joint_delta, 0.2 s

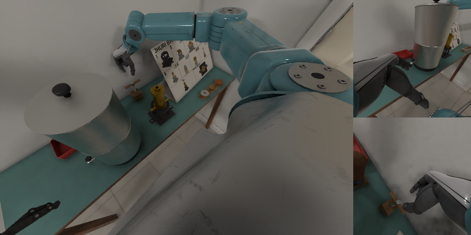R joints 91 51 -87 85 70 -52 25, 630 -280 186, 0 0 -100, 97 26 0, 21, tips 15 22 124, 15 72 125, 6 43 74. L joints -25 57 15 137 86 -50 16, 313 205 152, -22 -63 -75, -94 33 0, 96, tips 15 12 123, 21 -106 124, 4 -106 125. Torso joints 269. Base. Camera 129 -52 569, 35 -40 -85, -76 -65 0

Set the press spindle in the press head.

R483496490494487523507501t500499500i500501500m500500500 L501500499500500500500500 B500500500
